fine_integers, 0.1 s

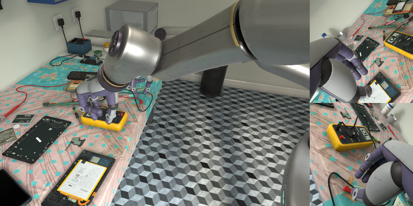R 733 -89 65, 2 0 -100, 61 80 2, 19, tips 17 34 136, 24 69 137, 6 69 137, -11 31 87. L 621 247 217, 2 0 -100, -100 2 -2, 22, tips 17 -32 137, 24 -71 138, 5 -70 138, -11 -30 88. Camera 287 547 579, 41 -69 -59, -85 -52 3
73327,-8863,6485,9981,29549,146,1924,1727,3368,13604,2408,6936,13737,550,6949,13688,-1089,3052,8737,62073,24675,21655,-21872,22303,-262,2192,1664,-3207,13679,2421,-7084,13781,550,-7015,13776,-1087,-3043,8820

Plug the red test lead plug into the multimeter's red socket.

73478,-8882,5715,10009,29488,183,2517,1637,2977,13675,2429,7267,13782,550,7187,13766,-1092,3000,8824,60562,27122,23144,-23018,21344,-10,2197,1655,-3219,13678,2418,-7086,13764,550,-7047,13782,-1089,-3019,8810
